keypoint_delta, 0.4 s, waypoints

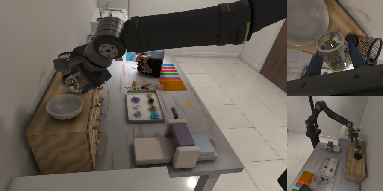R -175 309 494, -51 77 37, -65 -63 41, 53. Camera 579, 4 57 82, 100 -8 0

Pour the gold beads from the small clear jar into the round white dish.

R487507472520477565524489535
